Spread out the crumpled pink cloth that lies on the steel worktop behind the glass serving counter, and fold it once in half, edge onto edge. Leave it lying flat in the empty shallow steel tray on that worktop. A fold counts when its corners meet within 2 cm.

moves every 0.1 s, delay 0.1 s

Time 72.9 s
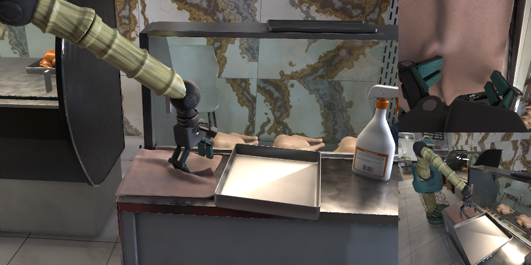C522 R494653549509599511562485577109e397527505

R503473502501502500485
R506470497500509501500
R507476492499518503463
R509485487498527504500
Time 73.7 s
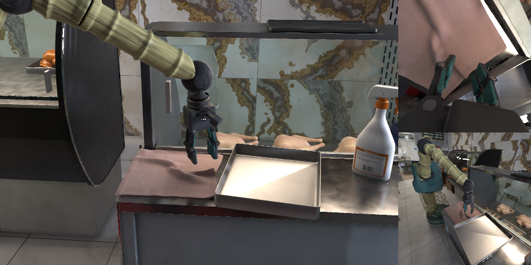C522 R500639540505600504595494531047e394522515

R510492482498531505500
R506495489498519503500
R502498497499507501500
hold
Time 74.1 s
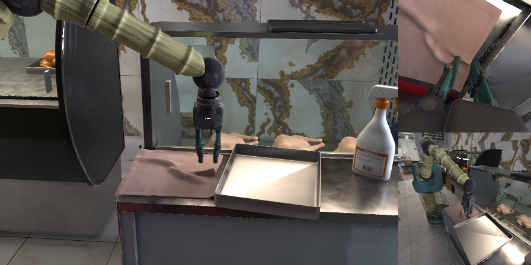C522 R504636534500600500600500494028e396525522

hold
R489507483500499500508e495494492
R479515466500499500516
R475517459
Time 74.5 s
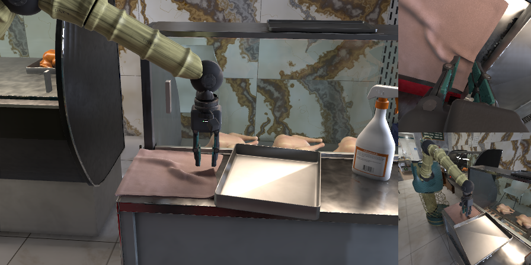C522 R501639529499600500600501494040e396524521

R477516462
R484517475
R492517489
R498518496499501500500
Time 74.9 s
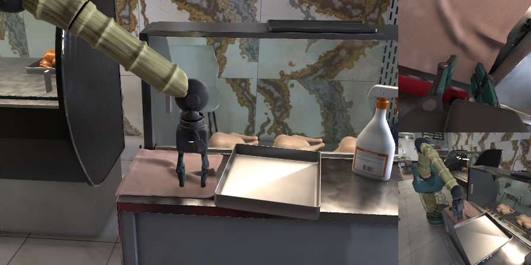C522 R493646516500600501600500495044e393521511

R499517498
R496510496500501500500
R492510491500503500500
R491509487500504500500
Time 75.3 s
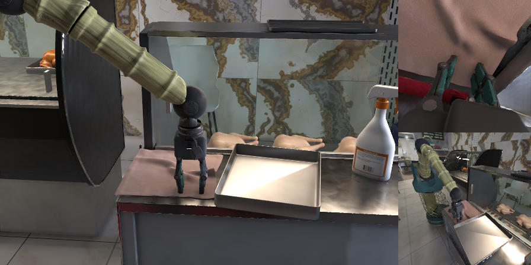C522 R492650514501600500600500493044e394523510

R490509486500504501500
R490509486499504501500
R490507488499504501500
R494495493
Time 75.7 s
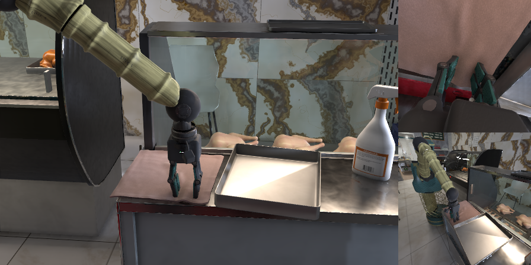C522 R488650509501600500599499487044e391520508

R499483498500501501495
R508478511
R516479525500500500491
R525487537
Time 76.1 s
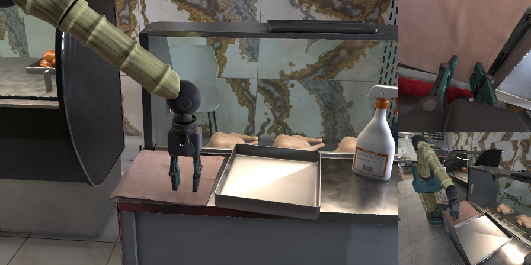C522 R490643511500600500599500486037e389518508

R530493543500500501494
R533496544e520522533
R531498541500500500500e518521531
R518498527e511513517
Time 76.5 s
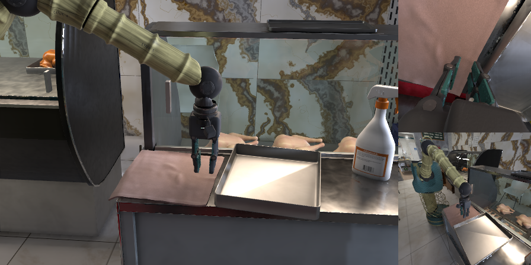C522 R503640529499600500599501485028e396524520

Re503504505
R499498499
hold
hold
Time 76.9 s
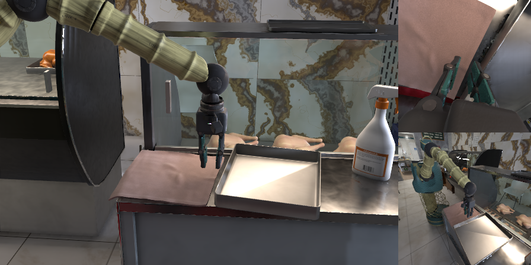C522 R506640533500600500599500485029e399528525

R500499501
R500506495500502499497
R502520487500505500500
R502527485500505500500
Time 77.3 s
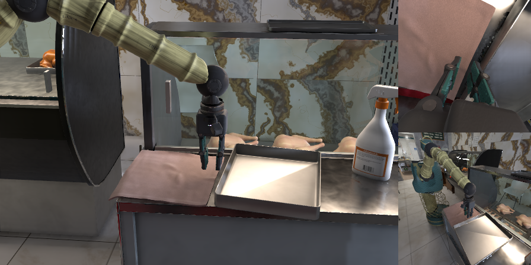C522 R507642532500600500599500483025e399528525

R502523491
R499512498500501500491
R496504501
R496504502500500500492
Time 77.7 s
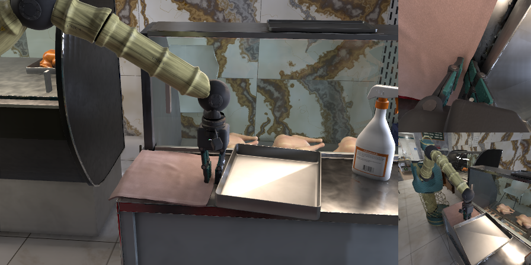C522 R507650529500600500598500479016e402533523

R497504501
R497504500500500499495
R496503500
R496503500
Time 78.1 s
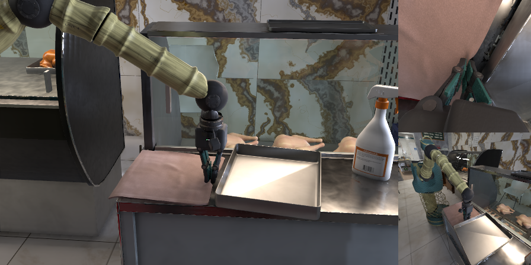C522 R506650529500600501598500480004e402532523

R496502500
hold
hold
hold
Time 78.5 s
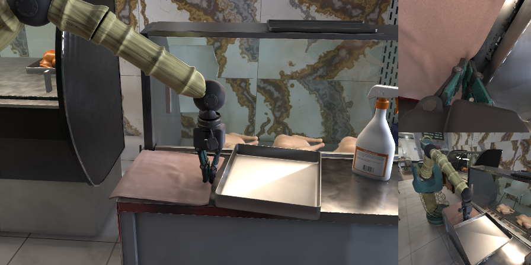C522 R505650529501600501598500479004e401530523

R499486501
R500471502
R502462504499499499500
R507463506499499497500
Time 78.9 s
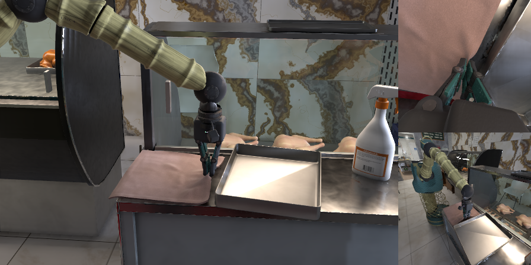C522 R505642529501600500598499480004e399528523

R516466508498500494500
R524470507497500490500
R532475506497499487500
R536480504497500485500
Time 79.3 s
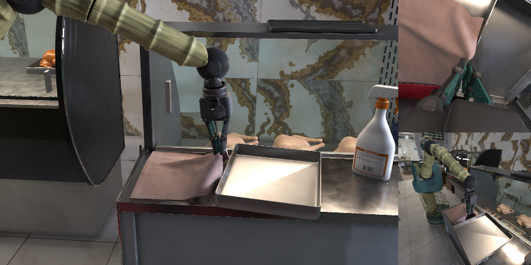C522 R514628532511599497597488480004e396524526

R541486500496501485500
R544489497496501485500
R544490495497501486500
R542490493498501487500
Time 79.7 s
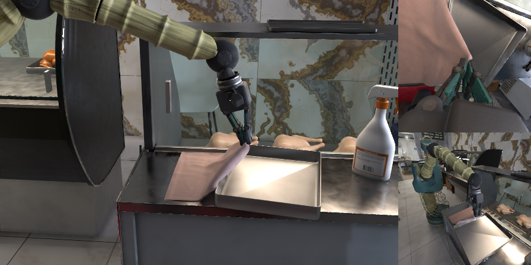C522 R532622532531595492593468481004e399528531

R540489491498502488500
R538490489498502489500
R534491489499501491500
R530492489499501493500
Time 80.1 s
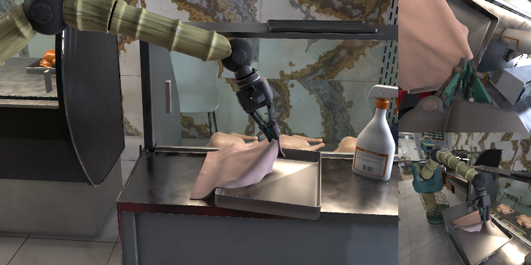C522 R549618528545589489586454480004e405537532

R526493490499501495500
R524495492500500496500
R522495492500500497500
R519496492499500497500
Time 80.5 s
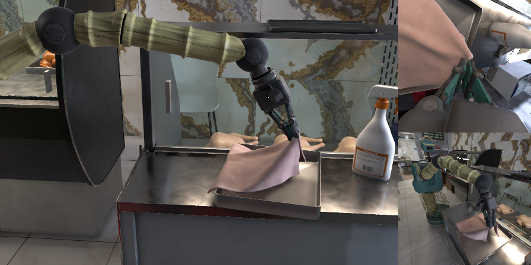C522 R561615523549586488583449479004e411549531

R511497496
hold
hold
R498497501
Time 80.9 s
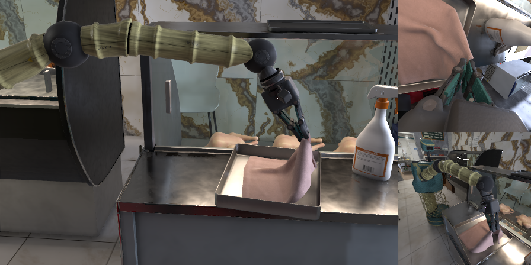C522 R565614521551585487583447480004e415557530

hold
hold
hold
hold
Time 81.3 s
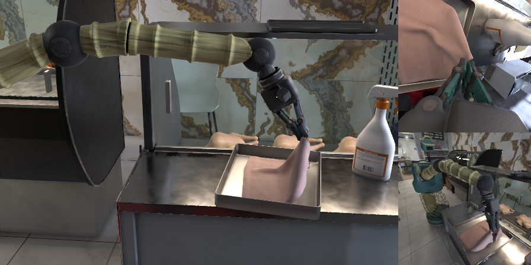C522 R565614522551585487582447480004e415557530

hold
hold
hold
hold
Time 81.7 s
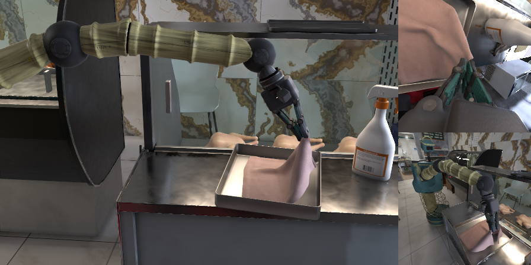C522 R565614522551585487582447480004e415557530

hold
hold
hold
R491511502498498498500
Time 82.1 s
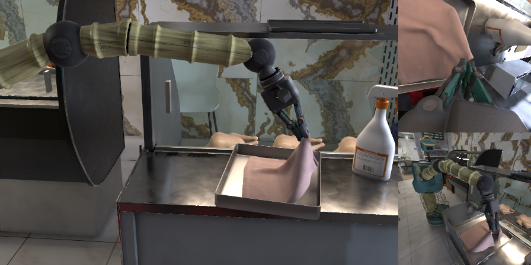C522 R565614522551585487582447480004e415557530

R482524504497496496500
R476525505497497496500e483463511
R473521506498498498500e485471512
R473520506
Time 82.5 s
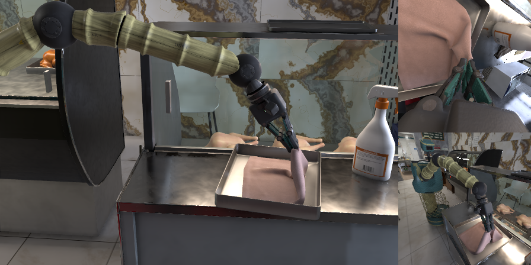C522 R558624523556582486581443485004e410546532

R473520505499500500500
R474519504
R474518505
R475516505
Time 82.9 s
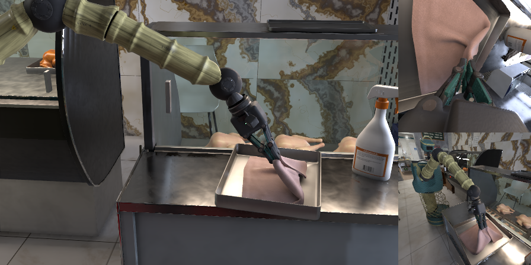C522 R546633525556582486580442486004e404536536

R477514504
R480514504
R482513504
R482513503
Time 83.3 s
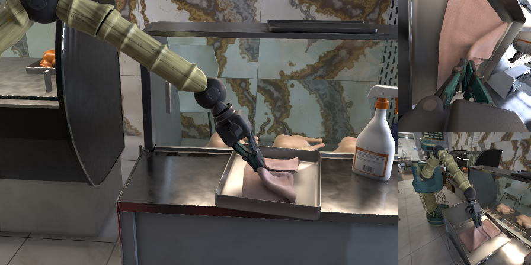C522 R537640527556582486581442486004e401531540

R484512503
R490506502
hold
R499500500
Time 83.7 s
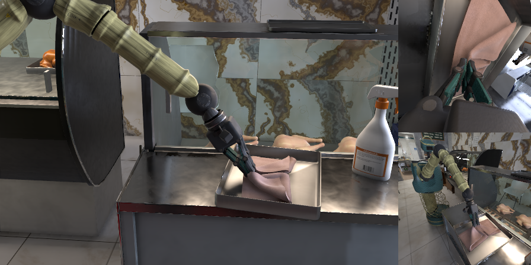C522 R531644528556582486581442486004e399529542

hold
hold
hold
R499502500500500502500
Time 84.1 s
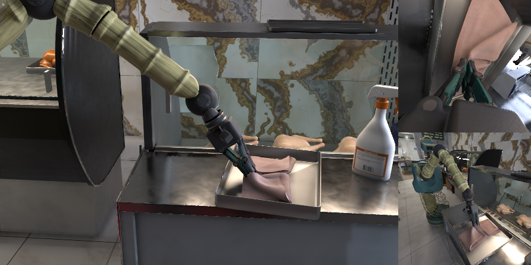C522 R531644528556582486581443486004e399530542

R499504500501500504510
R501502500501500504507
R503497500501499503517
R503495500501499503500
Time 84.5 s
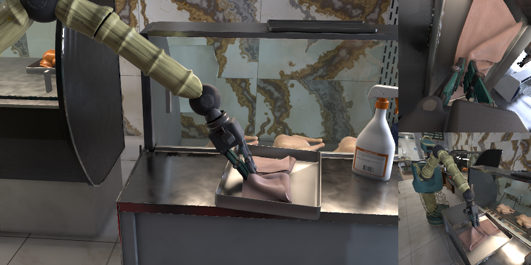C522 R532645528551585487584447485011e400531540

R503493499501500503504
R504488500501500503500
R503483501500499503495
R502479500500498504500
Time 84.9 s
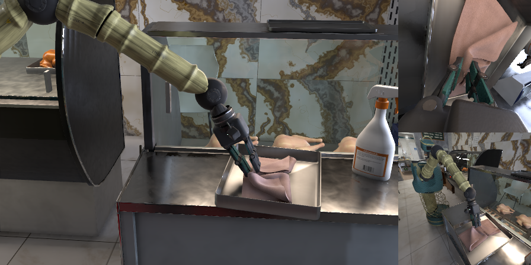C522 R534641528547587488586451485016e401531536

R501480500500498503500
R501488500500499502500
hold
R500499501
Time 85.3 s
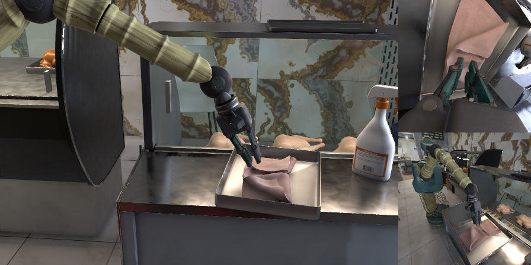C522 R534635527544589489588455487015e400530533

hold
hold
R506500500506513499510
R514501500512527498518
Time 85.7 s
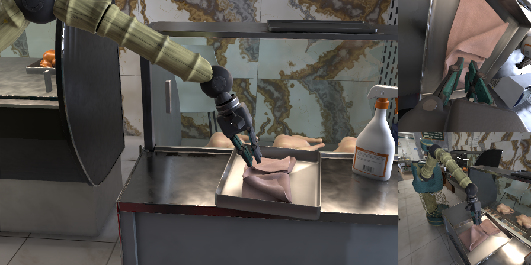C522 R535635527544589489588455484015e401530533

R518502500514531498500
R517502500514531498508
R516500498514531498500
R516500499514531498508
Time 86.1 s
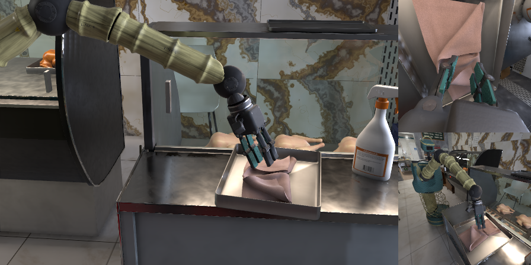C522 R542636527541591488568461438040e405539539

R517501499514531498500
R517502500514531498508
R517502500514531498500
R516501499514531498508
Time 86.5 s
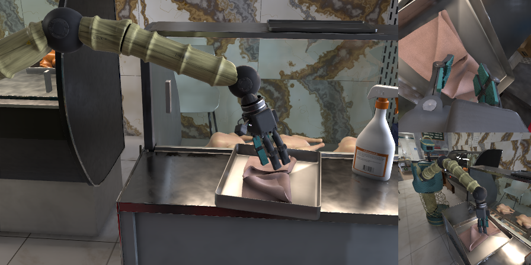C522 R550637526537592489529477407057e411551542

R516501500514531498500
R515503500513529498500
R510509499509520499500
R506515500505510499500
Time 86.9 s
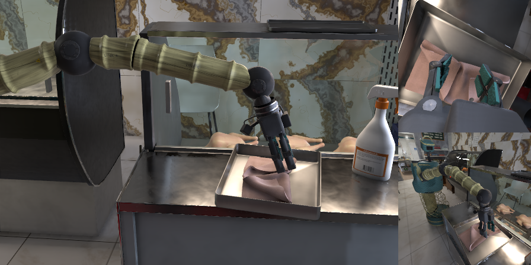C522 R557638526535593491485496401065e417565540

R502518500502504499500
R500518500500501499510
R499513500
R500505500500500500519
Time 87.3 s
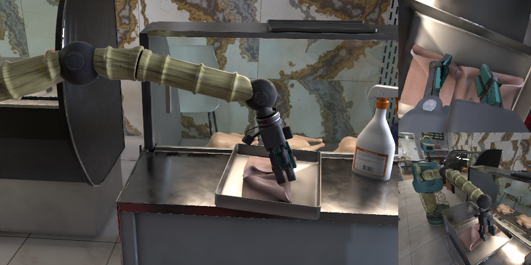C522 R558646526535593491479499402069e419572540

R500504499
R501503500500499500509
R501503500
R500503500
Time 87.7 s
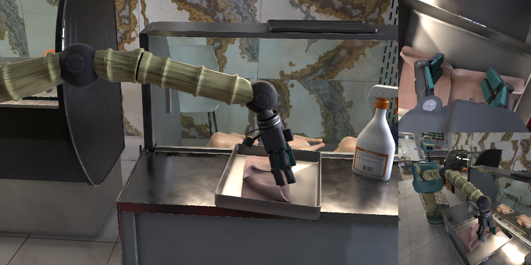C522 R558647526535593492479499402093e419573539

R500502500499500500497
R500499500
R499487500500500500509
R497474500500502500490
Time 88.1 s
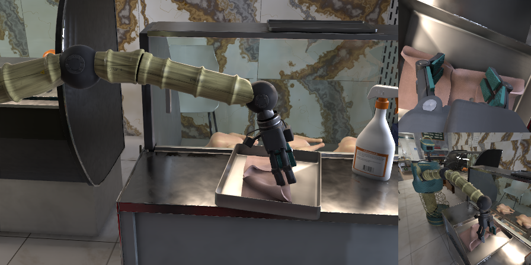C522 R558647526534593492479499402091e420574539

R493470501504512501490
R489474502508522502460
R486480502510528503460e497491506
R486483502510528504460
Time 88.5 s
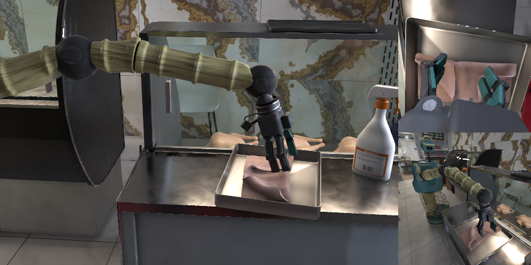C522 R555636526531595492457507410078e418568539

R491490501506518503460
R497496500502506501469
hold
hold
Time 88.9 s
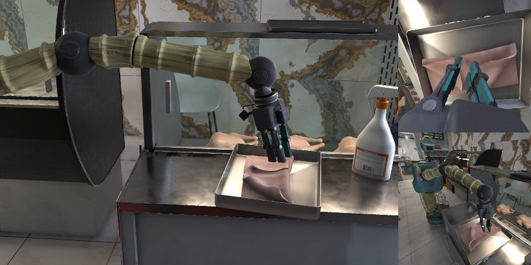C522 R552632526527596493438512422013e417566540

hold
hold
R499509500489497502506
R498520500479494503507
R499524503481494503500
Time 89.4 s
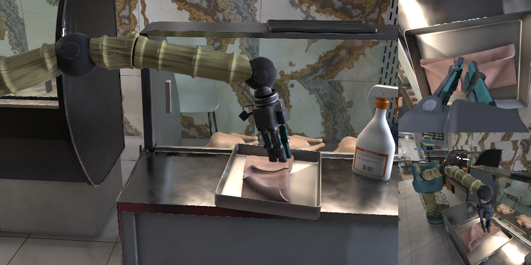C522 R552634525526596488440506420018e418568542

R499520501489497502500
R498518498
R498517498499500500507
R498510498499500500500
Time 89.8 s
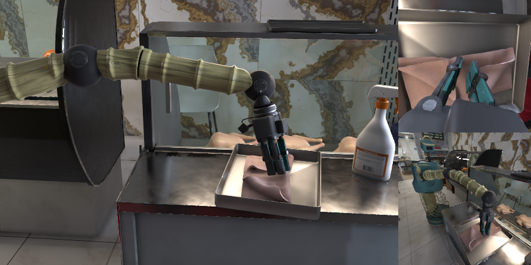C522 R552643525524593472444489418020e419576549

R496502496499500500515
R495503492
R495503492500500500519
R495503492501500499500
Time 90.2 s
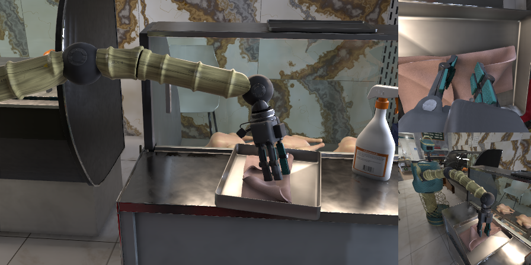C522 R551645524524593471444489418042e418574550

R495504492502500499518
R495504492502500499500
R495505492501500499517
R495505491
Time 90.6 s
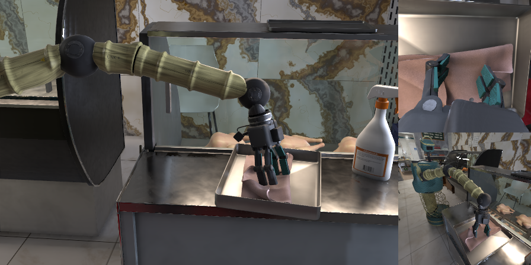C522 R549646520526593474444492417073e417569550

R496505491499500500517
R497506491498500501500
R497506492498500501510
R498504495
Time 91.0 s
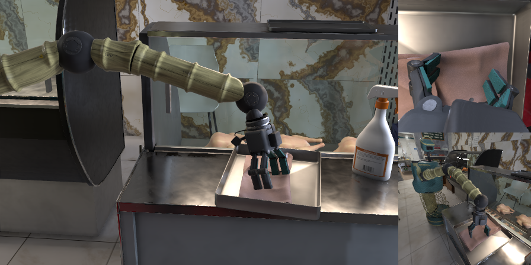C522 R547648517526593474444492417103e416567549

R498501497
R495496492500500500500
R491491486501500499500
R488488483499500500500
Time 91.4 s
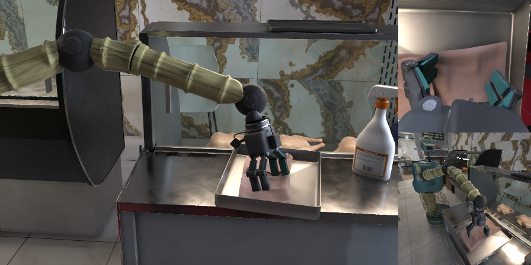C522 R546648514526593474444492417110e416565548

R488485485496500502492
R494479494
R500473503499498501470
R504474511501489502500
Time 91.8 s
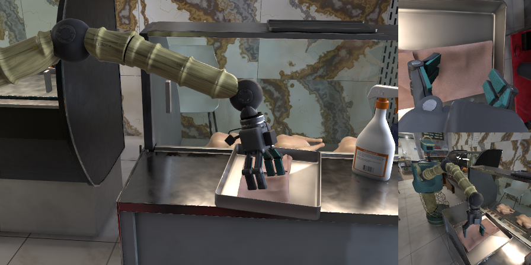C522 R542642508525593472445490417101e413558548

R506481517502480504460
R510488523502473504472
R511492527502470505460
R511492528502469505472
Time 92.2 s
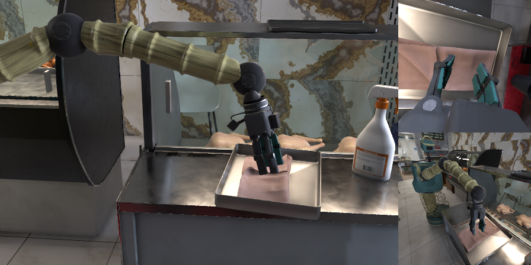C522 R545634515527595481470489405048e413555543

R510492526502471504500
R506495516501482503500
R502498506501493501500
hold
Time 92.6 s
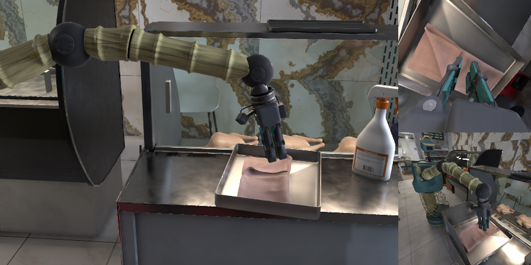C522 R550631525525597493508490401020e416560537

hold
hold
hold
hold
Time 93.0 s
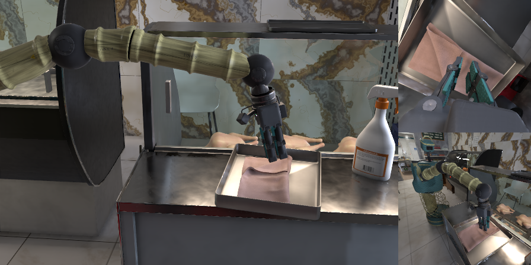C522 R550631525525597494510491401020e416560536

R499499502
hold
hold
hold
